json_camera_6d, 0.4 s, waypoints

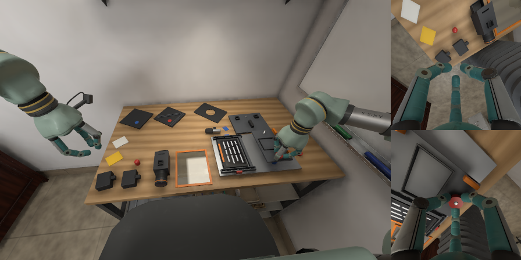R 348 100 585, 0 69 72, 21 70 -68, 23, tips 0 -20 146, 17 10 146, -17 9 146. L -321 51 437, 18 67 72, 98 -19 -6, 20, tips 0 18 147, 16 -9 147, -15 -9 147. Base. Head -6 46. Camera 1347, 0 -69 -72
{"right": {"position": [0.348, 0.100, 0.585], "rotation": [0.978, -0.147, 0.146, 0.208, 0.704, -0.679], "gripper": 0.023, "thumb": [0.000, -0.020, 0.146], "index": [0.017, 0.010, 0.146], "middle": [-0.017, 0.009, 0.146]}, "left": {"position": [-0.321, 0.051, 0.437], "rotation": [-0.102, -0.718, 0.689, 0.979, -0.195, -0.057], "gripper": 0.020, "thumb": [0.000, 0.018, 0.147], "index": [0.016, -0.009, 0.147], "middle": [-0.015, -0.009, 0.147]}, "base": [0.000, 0.000, 0.000], "head": [-0.100, 0.799]}

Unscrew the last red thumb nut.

{"right": {"position": [0.348, 0.100, 0.584], "rotation": [0.292, -0.689, 0.663, 0.956, 0.215, -0.198], "gripper": 0.008, "thumb": [0.000, -0.010, 0.142], "index": [0.006, 0.003, 0.140], "middle": [-0.004, 0.003, 0.140]}, "left": {"position": [-0.320, 0.051, 0.437], "rotation": [-0.102, -0.718, 0.688, 0.979, -0.194, -0.057], "gripper": 0.020, "thumb": [0.000, 0.018, 0.147], "index": [0.015, -0.009, 0.147], "middle": [-0.016, -0.009, 0.147]}, "base": [0.000, 0.000, 0.000], "head": [-0.100, 0.796]}
